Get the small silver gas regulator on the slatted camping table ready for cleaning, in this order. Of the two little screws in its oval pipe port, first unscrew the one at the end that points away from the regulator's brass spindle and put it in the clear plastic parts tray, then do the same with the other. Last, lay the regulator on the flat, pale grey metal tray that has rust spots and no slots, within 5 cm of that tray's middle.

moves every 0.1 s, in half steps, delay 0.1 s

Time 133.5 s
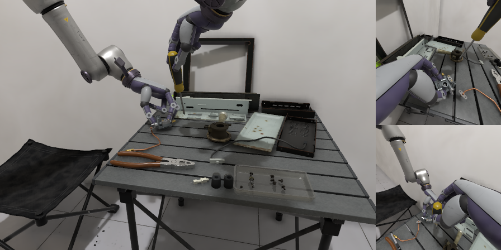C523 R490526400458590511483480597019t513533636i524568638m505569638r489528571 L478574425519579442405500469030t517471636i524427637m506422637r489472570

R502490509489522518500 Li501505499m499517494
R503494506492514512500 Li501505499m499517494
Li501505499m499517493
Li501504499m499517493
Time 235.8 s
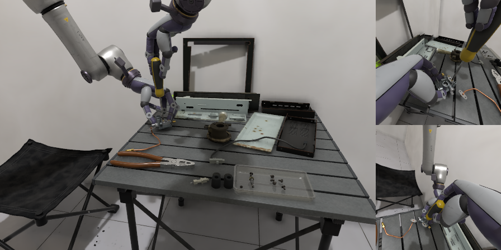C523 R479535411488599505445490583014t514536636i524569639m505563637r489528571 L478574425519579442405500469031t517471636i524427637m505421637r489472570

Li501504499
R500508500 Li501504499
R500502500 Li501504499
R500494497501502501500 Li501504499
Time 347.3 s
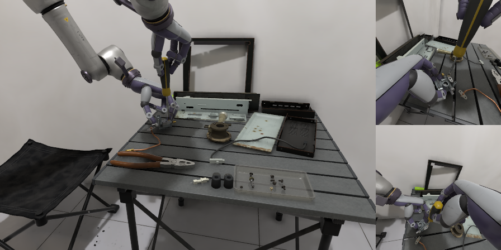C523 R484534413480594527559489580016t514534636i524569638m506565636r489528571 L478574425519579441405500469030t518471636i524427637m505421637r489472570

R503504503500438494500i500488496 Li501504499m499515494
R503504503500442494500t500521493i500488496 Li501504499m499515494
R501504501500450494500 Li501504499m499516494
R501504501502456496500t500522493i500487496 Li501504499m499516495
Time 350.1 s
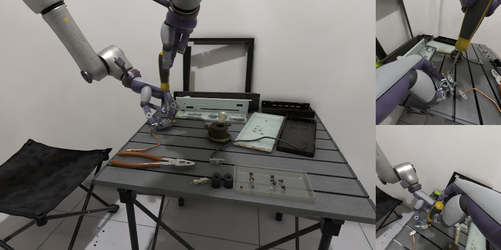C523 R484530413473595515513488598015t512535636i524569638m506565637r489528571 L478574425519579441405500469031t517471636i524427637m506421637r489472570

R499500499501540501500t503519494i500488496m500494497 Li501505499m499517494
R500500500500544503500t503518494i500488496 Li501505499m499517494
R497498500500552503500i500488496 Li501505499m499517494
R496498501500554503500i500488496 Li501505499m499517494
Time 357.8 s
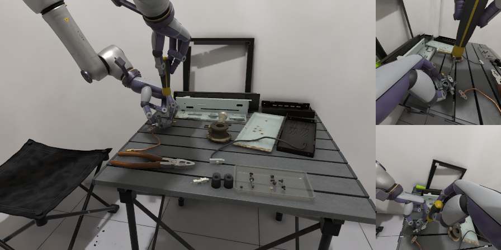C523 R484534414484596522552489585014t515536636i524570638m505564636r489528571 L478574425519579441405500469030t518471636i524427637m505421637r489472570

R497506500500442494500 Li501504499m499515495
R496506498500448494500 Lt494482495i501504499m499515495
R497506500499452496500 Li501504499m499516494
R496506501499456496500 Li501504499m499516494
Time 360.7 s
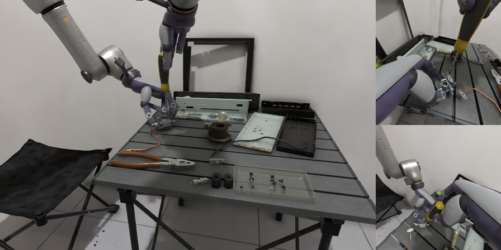C523 R483531414479597512502488599014t511536636i524569638m505565637r489528571 L478574425519579441405500469031t516471636i524427637m505421637r489472570

R500498503500544503500 Li501505499m499517494
R499498501500546503500 Li501504499m499517494
R501500499501546504500t505524491m500493497 Lt496480494i501504499m499517494
R503500500500552506500 Li501504499m499517494
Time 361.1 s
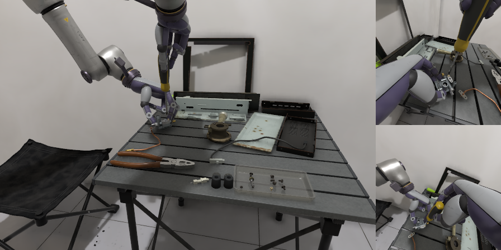C523 R484531413481596519534488593014t511536636i524569638m506565637r489528571 L478574425519579441405500469031t516471636i524427637m505421637r489472570

R501500501500558506500 Li501504499m499517494
R499498501500560506500 Lt496479494i501504499m499517494
R500498500500566506500t506525491i499481493m500492497 Li501505499m499517494
R500498497501574507500 Li501505500m499517494
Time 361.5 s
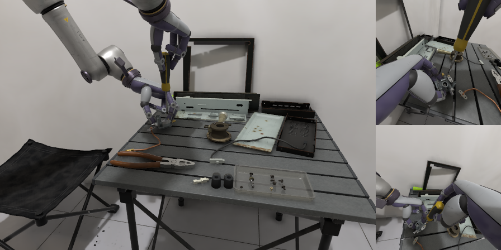C523 R484531413486595527569490571015t512536636i524569638m506565637r489528571 L478574425519579441405500469031t516471636i524427637m505421637r489472570

R497500497501578507500 Li501505500m499517494
R499500499500586508500 Li501505499m499517494
R497502497501596510500 Lt496481495i501504499m499516494
R496500496502602511500 Lt496483495i501503498m499515494
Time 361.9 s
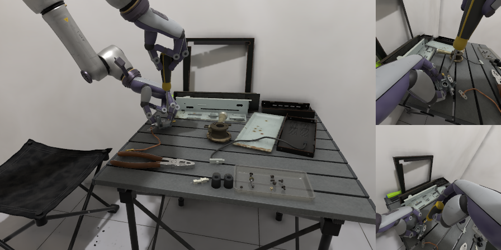C523 R484530412498595532598495520015t513536636i524569638m506565637r489528571 L478574425519579441405500469030t516471636i524427637m505421637r489472570

R493500498502606511500t505524491m500494497 Li501503499m499515495
R492500500502606511500 Li501503499m499515495
R493500501502604511500 Lt497481494i501504499m499516494
R496500501501584510500 Lt497478493i501505499m499517493
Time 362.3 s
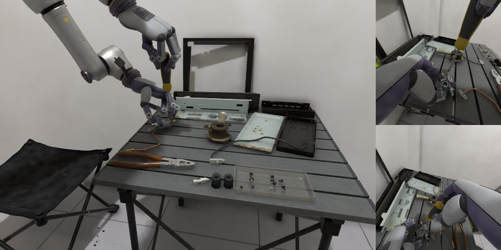C523 R483530411515595528583504444015t513535636i524569638m505564637r489528571 L478574425519579441405500469031t516471636i524427637m505421637r489472570

R497502503500550506500t505525491i499481493 Li501506499
R499502501500524503500 Lt497476493i501506499m499518493
R501506501 Li501506499
R501510501500502500500 Lt497477493i501506498m499518493
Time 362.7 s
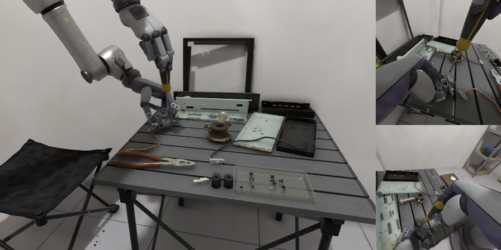C523 R482531411521596520551507414014t513536636i524569638m505564637r489528571 L478574425519579442405500469030t516471636i524427637m506422637r489472570

R501510501 Li501506499m499517494
R501508501 Lt497478494i501505499m499517494
Li501505499m499517494
Lt497479494i501505499m499517494
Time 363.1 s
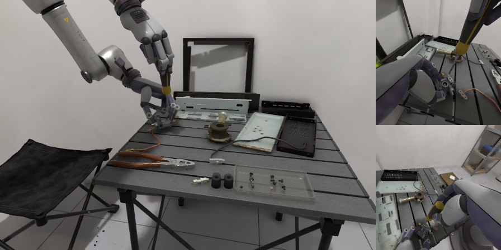C523 R482533411521596520550507414014t513536636i524569638m505564637r489528571 L478574425519579441405500469030t516471636i524427637m506421637r489472570

Li501505499m499517494
Lt497480494i501504499m499516494
R500502500 Lt497481495i501504499m499516494
R499504499 Li501504499m499516494
R499506499 Li501504499m499516494
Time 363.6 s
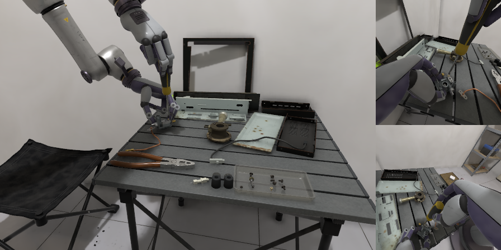C523 R482533411521596520551507414014t513536636i524569638m505564637r489528571 L478574425519579441405500469031t516471636i524427637m505421637r489472570

R500508500 Li501503500m499516495
R500508500 Li501503500m499516495
R500506500 Li501504499m499516494
Lt496483495i501504499m499515494
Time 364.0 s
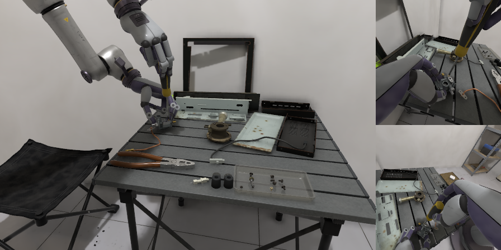C523 R482534411521596520550507414014t513536636i524569638m506564637r489528571 L478574425519579441405500469030t517471636i524426637m506421638r489472570

Lt495484496i501503499m499515495
Lt495485496i501503499m499514495
R500506500500492500500 Li501503499m499514495
R499506499500476497500 Li501503499m499514495
R503506497500452494500 Lt495483495i501503499m499515495
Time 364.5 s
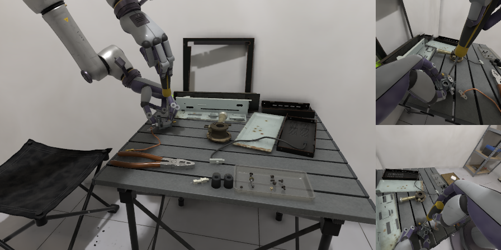C523 R483534411521595521554507416014t513536636i524569638m506564637r489528571 L478574425519579441405500469031t518471636i524426637m506421637r489472570

R507504499499430493500 Lt495482495i501504499m499515495
R507504499498414491500t505526490i499480492m499495498 Lt495481494i501505499m499516494
R503504500496408490500 Lt495480494i501505499m499517494
R504504502496404490500 Li501505499m499517494
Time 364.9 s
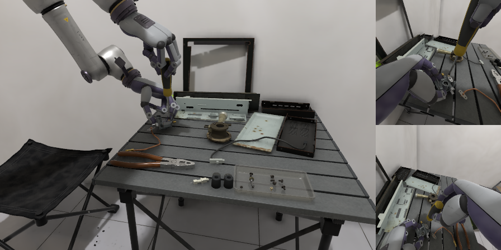C523 R484534411513595530590502457014t515536636i524569638m505564636r489528571 L478574425519579441405500469030t518471636i525426637m506421637r489472570

R506504503496402490500t503527490i499478492 Li501505499m499517494
R507504502498402491500t503528489m500494498 Li501505499m499517494
R504504502499404490500i498477491 Li501505499m499516494
R503504503499406490500 Lt495481494i501505499m499516494
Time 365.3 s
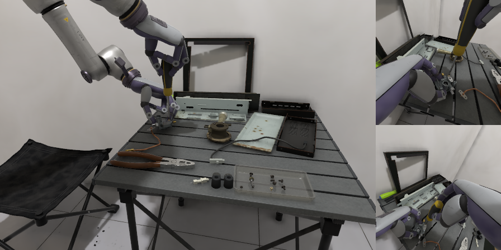C523 R485534412496595531596494528014t515536636i524570638m505564636r489528571 L478574425519579441405500469030t518471636i524426637m506421637r489472570

R501504507498412491500 Li501505499m499516494
R500504506498420491500t502527490i498478492m500495499 Li501505499m499516494
R503504503499424493500 Lt494481495i501505499m499516494
R500504503499430493500 Li501505499m499516494
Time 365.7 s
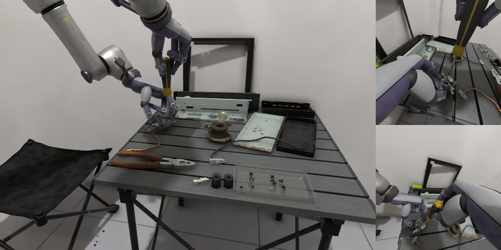C523 R485534413485596524559490580014t515536636i524570638m506563637r489528571 L478574425519579442405500469030t518471636i524426637m505421637r489472570

R498504504499438493500t502525491i499479492m499496498 Li501505499m499516494
R497506503500444494500t502523491 Li501504499m499516494
R500506500502448496500t501522492i499480493m499497499 Lt494482495i501504499m499516494
R499506501500452497500 Lt494483495i501504499m499515495
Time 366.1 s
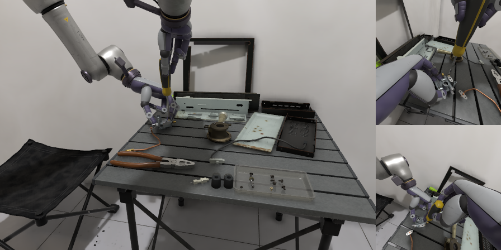C523 R485534414481597515517488598014t515536636i524570638m506564637r489528571 L478574425519579441405500469030t518471636i524426637m506421637r489472570

R499506501500456497500t501524491i499479492m500496498 Li501503499m499515495
R499506501500460497500 Lt494484495i501503499m499515495
R497504503500464497500 Li501503499
R496504504500464497500 Lt494483495i501504499m499515494
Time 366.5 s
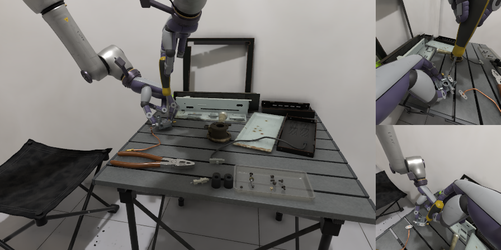C523 R484534414481598508485489598014t514536636i524570638m505564637r489528571 L478574425519579441405500469031t518471636i525426637m505421637r489472570

R499504501501466499500t502525491i499478492m500495498 Lt494480494i501505499m499517494
R499506499501468499500 Lt495478494i501506499
R500506500500472500500 Lt495478493i501506499m499518493
R500506500499482501500 Li501506498
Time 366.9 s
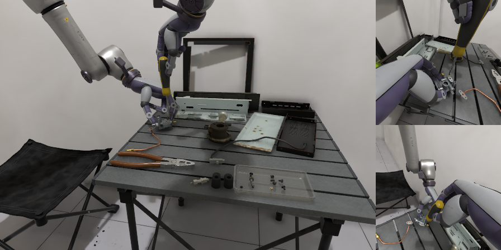C523 R484534414482598503461490591014t514536636i524570639m505564637r489528571 L478574425519579442405500469030t518471636i524426637m505421637r489472570

R499506496500490500500 Lt494479494i501506499m499517494
Lt494480494i501505499m499517494
Li501505499m499517494
Lt494481494i501505499m499516494
Li501504499m499516494
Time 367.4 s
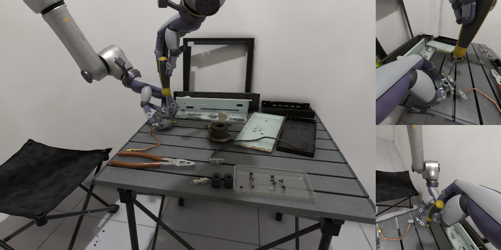C523 R484534414483598502455490589014t514536636i524570638m505564637r489528571 L478574425519579441405500469030t518471636i524426637m506421637r489472570

R499504501 Lt493482495i501504499m499516494
R499496501 Li501504499m499516494
R501486501500504503500 Li501504499m499516494
R501484501501518504500t501524491 Li501504499m499516494
R501488501501530504500 Li501503500m499515495
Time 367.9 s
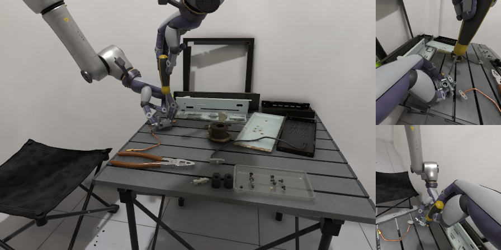C523 R484532414481598503458490590014t513536636i524569638m505564637r489528571 L478574425519579441405500469031t516471636i524427637m506421637r489472570

R501490499500536503500 Lt495482495i501503500m499515495
R502494496500536503500 Li501503500m499515495
R502498493500534503500i499480492 Li501503499m499515495
R500500497499532501500 Lt495483495i501503499m499515495
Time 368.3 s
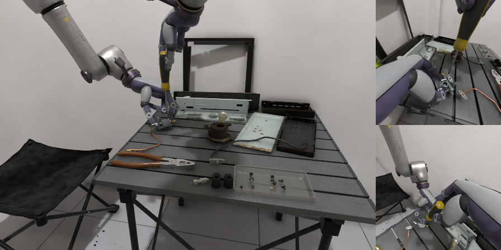C523 R484530414479597509483488598014t512536636i524569638m506565637r489528571 L478574425519579441405500469031t516471636i524427637m505421637r489472570

R499500499499532501500 Lt496484496i501502499m499514495
R499500499499532501500 Li501502500m499514495
R501500499500534503500t505524491 Lt496483495i501503499m499515495
R500500500500538503500 Lt496482495i501503500m499515495
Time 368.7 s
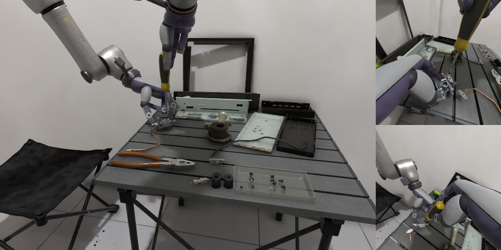C523 R484531413480597513508488599014t512536636i524569638m505565637r489528571 L478574425519579441405500469031t516471636i524427637m506421637r489472570

R499498499500544503500 Li501503499m499515495
R499498499500544503500 Li501503500m499515495
R499500499500546503500 Li501503499m499515495
R497500500500554503500 Li501503499
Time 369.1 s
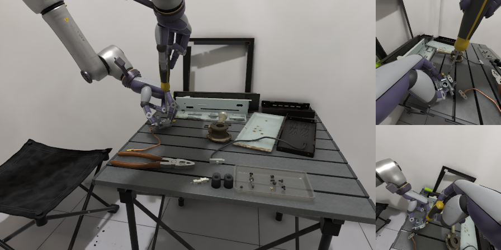C523 R485530413482596521540488591014t512536636i524569638m505565637r489528571 L478574425519579441405500469031t516471636i524427637m506421637r489472570

R499500501500558506500 Lt496483495i501503499m499515495
R499498501500560506500 Lt497482495i501503500m499515495
R499500499500566506500 Lt497481494i501504499m499516494
R494500500500576506500 Lt497480494i501504499m499516494
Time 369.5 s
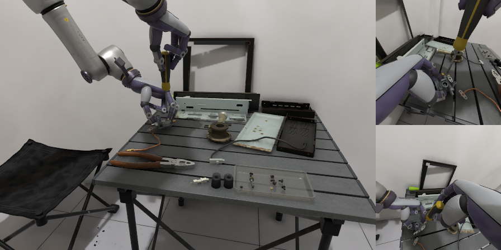C523 R484530413489595527575490565014t512536636i524569638m506565637r489528571 L478574425519579441405500469031t516471636i524427637m506421637r489472570

R494500497501582507500 Li501504499m499516494
R496498498500588508500t505525491i499479492 Li501504499m499516494
R496500498501596510500 Lt497479494i501505499m499517494
R494500503499604511500 Li501505499m499517494
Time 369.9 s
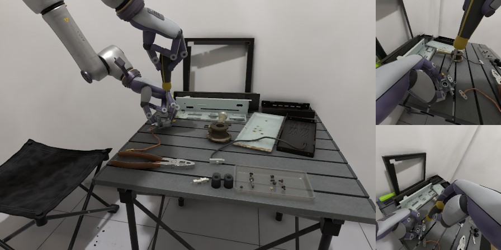C523 R484530412502595531600496506014t512536636i524569638m505565637r489528571 L478574425519579441405500469031t516471636i524427637m505421637r489472570

R496500504499606511500 Li501505499m499517494
R494500505499602511500 Li501505499m499517494
R494500503501594510500 Li501505499m499517494
R497502500502578509500 Li501505499m499517494
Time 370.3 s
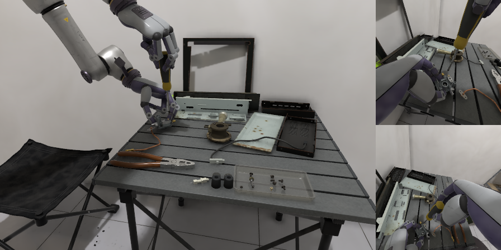C523 R483530412516596524575504434014t513536636i524569638m506565637r489528571 L478574425519579442405500469031t516471636i524427637m505421637r489472570

R503502500501548507500 Li501505499m499517494
R503502500501522504500 Li501505499m499517494
R501506499 Li501505499m499517494
R501510501500502500500t506524491 Li501505499m499517494
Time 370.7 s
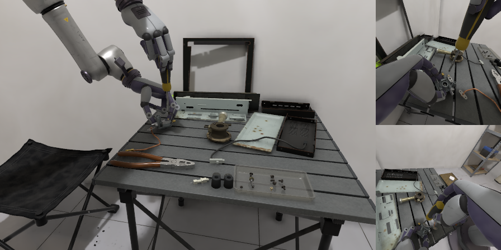C523 R483531412519596519551507414014t513536636i524569638m505565637r489528571 L478574425519579442405500469031t516471636i524427637m506421637r489472570

R501510501 Li501505499m499517494
R501508501 Lt498480494i501505499m499517494
Li501505499m499517494
Li501505499m499517494
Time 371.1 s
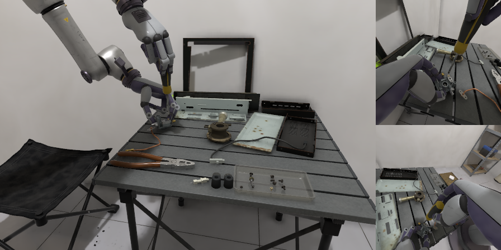C523 R483533412519596519550507414014t513536636i524569638m506564637r489528571 L478574425519579442405500469031t517471636i524427637m505421637r489472570

R500500500 Li501505499m499517494
Li501505499m499517494
R501498501499500501500 Li501505499m499517494
R504496502498500504500 Li501505499m499517494
R506496503497500506500 Li501505499m499517494
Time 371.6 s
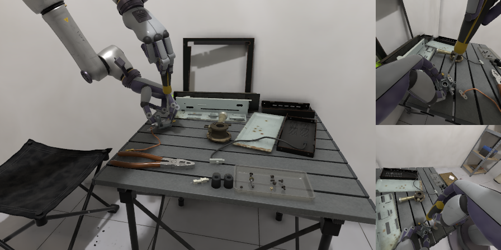C523 R483533412518597518550507414014t513536636i524569638m505564637r489528571 L478574425519579442405500469031t517471636i524427637m505421637r489472570

R503494503 Li501505499m499517494
R499500499 Li501505499m499516494
R499504499 Li501505499m499516494
R500506500 Li501505499m499516494
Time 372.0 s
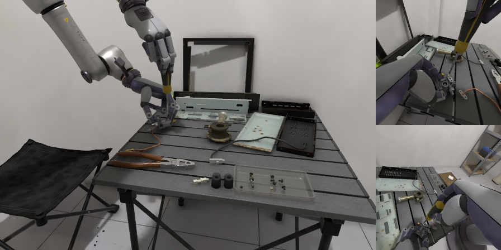C523 R483532412516597517550507414014t513536636i524569638m506564637r489528571 L478574425519579442405500469031t517471636i524427637m505421637r489472570

Li501505499m499517494
Li501505499m499517494
Li501505499m499517494
Li501504499m499516494
R500502500 Li501504499m499516494
R499504501 Li501504499m499516494
R499506501 Li501505499m499517494
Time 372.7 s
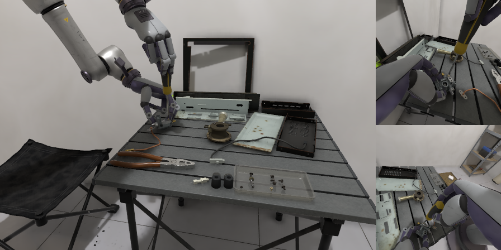C523 R483533412516597517550507414014t513536636i524569638m506564637r489528571 L478574425519579442405500469031t517471636i524426637m505421637r489472570

R500508500 Li501505499m499517494
R500510500 Li501505499m499517494
Li501505499m499517494
Li501505499m499517494
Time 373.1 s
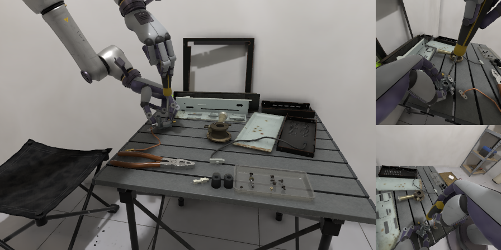C523 R483534412516597517550507414014t514536636i524569638m506564637r489528571 L478574425519579442405500469030t518471636i524426637m505421637r489472570

Lt496481495i501505499m499517494
Li501505499m499517494
R501504499500490500500 Lt495481495i501505499m499517494
R500506500500474497500 Li501505499m499516494
R501506501499452496500 Li501504499m499516494
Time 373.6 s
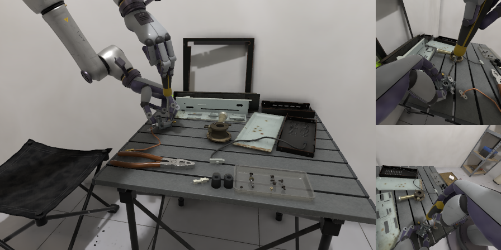C523 R483534412516597517552507415014t514536636i524569638m506564637r489528571 L478574425519579442405500469030t518471636i524426637m506421637r489472570

R501506499499430493500 Lt495482495i501504499m499516494
R503506500498414491500 Li501504499m499516494
R501506499498408491500t504526491m499496499 Li501504499m499516494
R500506497499404490500 Lt494483495i501504499m499516494
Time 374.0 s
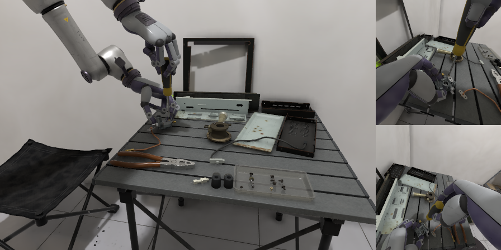C523 R484534413511597524586502449014t514536636i524569638m506563636r489528571 L478574425519579442405500469030t518471636i525426637m505421637r489472570

R497506500498402489500 Li501504499m499516494
R500506503496402490500 Li501504499m499516494
R500506503496404490500t503524491m499497499 Lt494482495i501504499m499516494
R501506499499406490500 Li501504499m499516494
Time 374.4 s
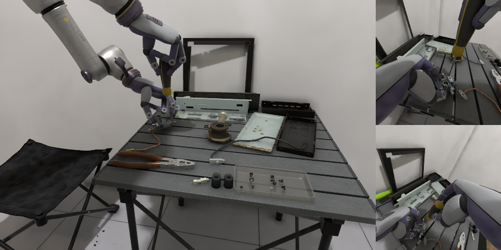C523 R484534413500596526598494520014t515536636i524569638m506563637r489528571 L478574425519579441405500469030t518471636i525426637m506421637r489472570

R499506499499410490500t503523492i499480493 Li501504499m499516494
R499506501498416491500 Li501504499m499516494
R501506501499422493500t502523492 Li501504499m499516494
R500506500499428493500 Li501504499m499516494
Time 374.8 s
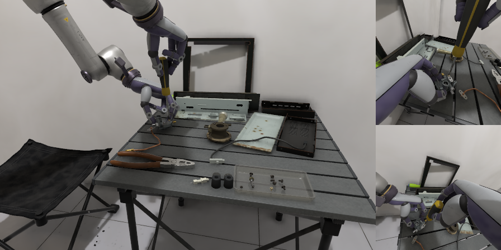C523 R484534414491597521563489577014t515536636i524570638m505563637r489528571 L478574425519579442405500469030t518471636i525426637m506421637r489472570

R497506500499434493500 Li501504499m499516494
R499506499500440494500 Li501504499m499516494
R499506499500444494500 Li501505499m499516494
R499506501499448496500 Lt493482495i501504499m499516494
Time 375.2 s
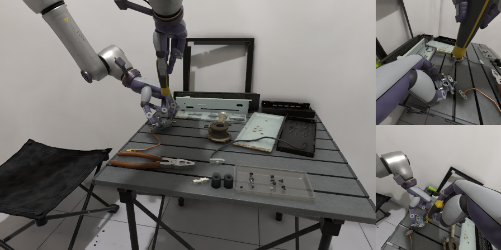C523 R483534414487598515517488598014t515536636i524570639m505563637r489528571 L478574425519579442405500469030t518471636i525426637m506421637r489472570

R501508499500454497500 Li501505499m499516494
R500506500500458497500t501522492m500498499 Li501505499m499516494
R497506500500460497500 Li501504499m499516494
R500506500501464499500 Li501504499m499516494
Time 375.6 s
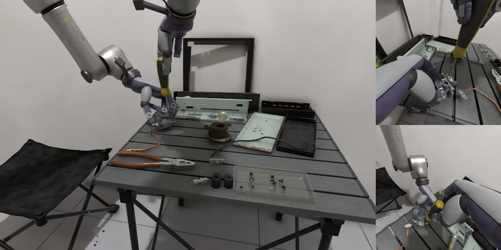C523 R483534414487599509481489598014t515536636i524570639m505564637r489528571 L478574425519579442405500469030t518471636i524426637m506421637r489472570

R500506500501466499500t502522492m500496498 Li501504499m499516494
R500508497500472500500 Li501504499m499516494
R500508494500484500500t502523492i499479492 Li501504499m499516494
R499508496500494500500 Li501504499m499516494
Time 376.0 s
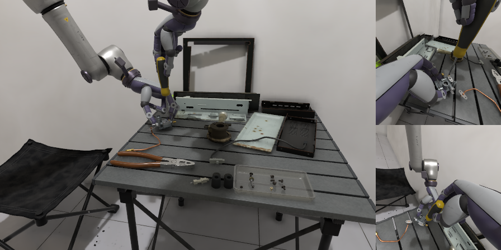C523 R483534414488599505458490590014t514536636i524570639m505564637r489528571 L478574425519579442405500469030t518471636i524426637m505421637r489472570

Li501504499m499516494
Rt502524491i498478491m500495498 Li501504499m499516494
Rt502525491 Li501504499m499516494
Li501504499m499516494
R500502500 Li501504499m499516494
R500494500 Li501504499m499516494
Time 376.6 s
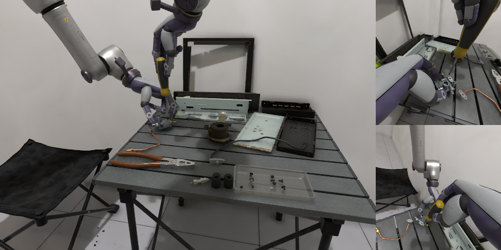C523 R483534413488599505455490589014t514536636i524570638m505564637r489528571 L478574425519579442405500469030t518471636i525426637m506421637r489472570

R500488500501506501500 Li501504499m499516494
R503486503501522504500 Lt494481494i501504499m499516494
R501488501501532504500 Li501504499m499516494
R499492499500536503500 Li501504499m499516494
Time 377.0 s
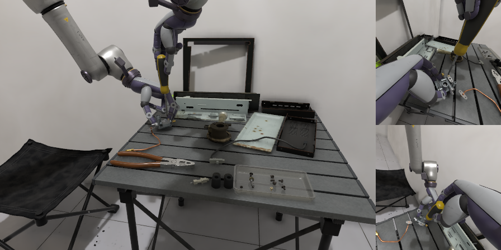C523 R483532414486599507463489592014t512536636i524569638m506564637r489528571 L478574425519579441405500469031t516471636i524427637m505421637r489472570

R503494497498538504500 Lt495480494i501504499m499516494
R501498499498536504500 Lt495479494i501504499m499517494
R500500497500536503500 Li501505499
R499500499500536503500t505524491i499479492 Li501505499
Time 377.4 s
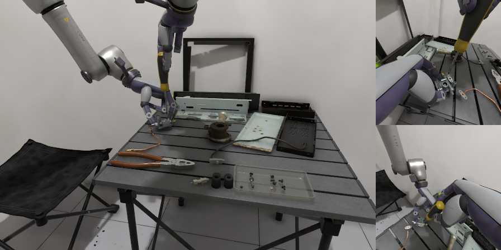C523 R483531414485598511490487599014t512536636i524569638m506564637r489528571 L478574425519579441405500469031t516471636i524427637m505422637r489472570

R501498499500536503500 Li501505499m499517493
R500498500500542503500 Li501505499
R499498501500546503500 Li501505500m499517494
R498500504498548504500 Lt496479494i501504499m499517494
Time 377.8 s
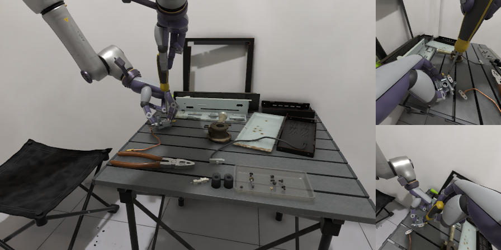C523 R483531413486598516519487597014t513536636i524569638m506564637r489528571 L478574425519579441405500469031t516471636i524427637m506422637r489472570

R501500501500552506500 Li501504499m499517494
R501498501500558506500 Lt496480494i501504499m499516494
R500498500500560506500 Lt496481494i501504499m499516494
R499500501500562506500 Li501504499m499516494
